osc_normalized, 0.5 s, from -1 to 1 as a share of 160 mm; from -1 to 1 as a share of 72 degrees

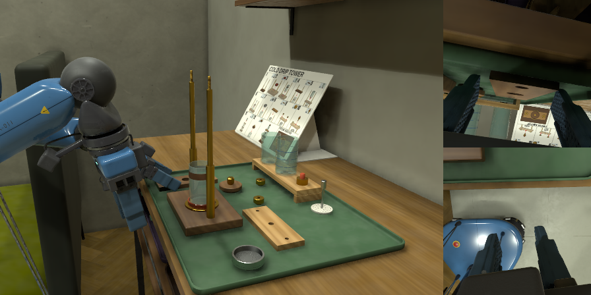R 361 -279 94, 21 3 -98, 15 -99 0, 40. L 491 38 25, 80 3 -60, -3 100 0, 82. Base. Camera 309 -857 378, 33 90 -29, 94 -34 0

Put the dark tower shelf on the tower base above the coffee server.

[0.000, 0.000, 0.000, 0.000, 0.000, 0.000, 0.14, 0.011, 0.004, -0.007, 0.000, 0.000, 0.000, 0.11, 0.000, 0.000, 0.000]
